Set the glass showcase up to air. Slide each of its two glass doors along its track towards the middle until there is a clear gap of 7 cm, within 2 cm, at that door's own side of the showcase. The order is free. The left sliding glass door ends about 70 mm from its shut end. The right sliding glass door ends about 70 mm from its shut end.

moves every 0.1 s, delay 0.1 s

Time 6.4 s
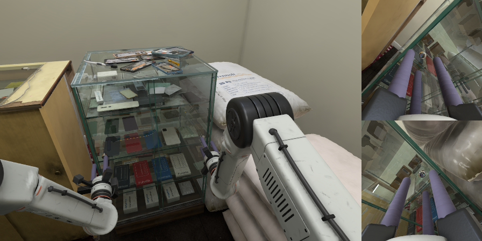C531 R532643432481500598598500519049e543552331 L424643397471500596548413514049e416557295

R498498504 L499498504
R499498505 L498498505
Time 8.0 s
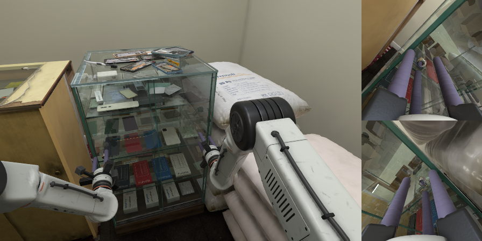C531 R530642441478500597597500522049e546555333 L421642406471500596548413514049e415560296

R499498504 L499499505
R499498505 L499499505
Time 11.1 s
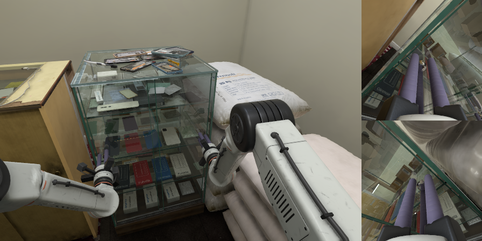C531 R528642443477500597597500523023e545556333 L422642410471500596548413515024e416562296

R493498497 L507499500
R493498498 L507499500
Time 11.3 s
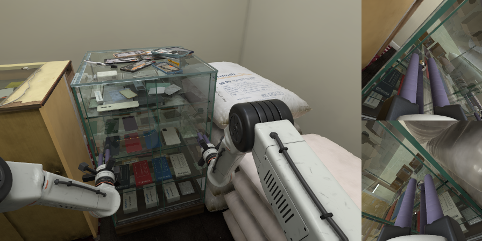C531 R527642443477500597597500523023e545556333 L423642410471500596548413515024e417562296

R493498497 L508499500
R493498497 L508499500
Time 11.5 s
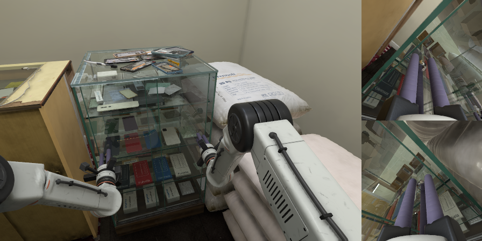C531 R526642443477500597597500523023e544556333 L424642410471500596548413515024e418562297

R493498497 L508499500
R493498497 L508499500
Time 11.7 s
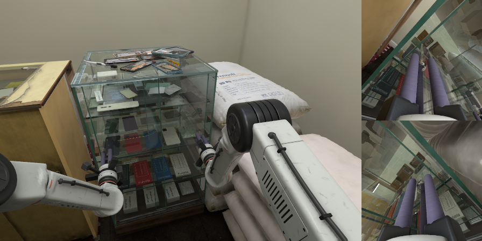C531 R525642442477500597597500523023e544555332 L425642411471500596548413515024e418562297

R493498496 L508499500
R492498496 L507499500
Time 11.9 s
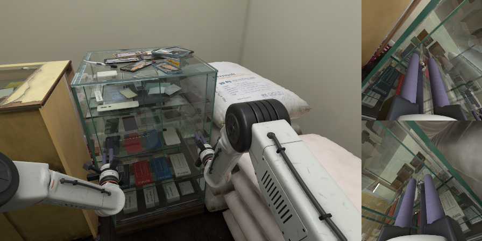C531 R524642442477500597597500523023e543555332 L427642411471500596548413515024e419562297

R492498496 L507499500
R493498496 L508499500
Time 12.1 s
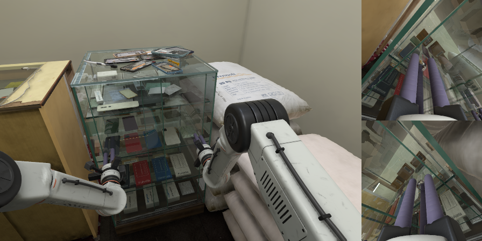C531 R522642441477500597597500523023e542555332 L428642411471500596548413515024e420563297

R493498497 L508499500
R493499496 L508499500
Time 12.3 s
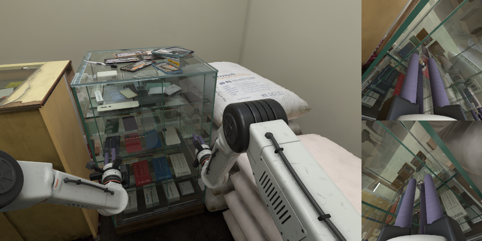C531 R521642441477500597597500523023e541555332 L429642412471500596548413515024e421563298

R493499496 L508499500
R493499496 L508499500
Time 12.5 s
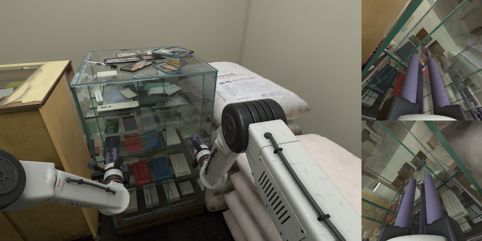C531 R520642441477500597597500523023e541555332 L430642412471500596548413515024e422563298

R493499497 L508499500
R493499497 L508499500
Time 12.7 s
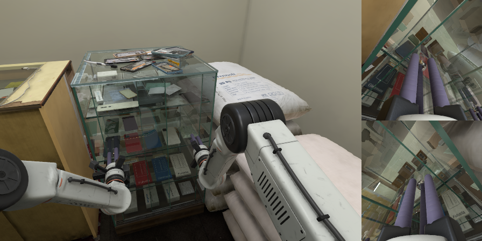C531 R519642440477500597597500523023e540555332 L431642413471500596548413515024e422564298

R493499497 L508499500
R493498497 L508499500
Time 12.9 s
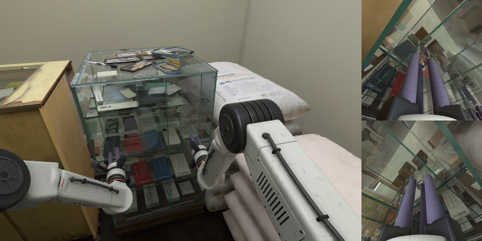C531 R517642440477500597597500523023e539555332 L433642413471500596548413515024e423564299

R493498497 L507499500
R493498497 L507499500
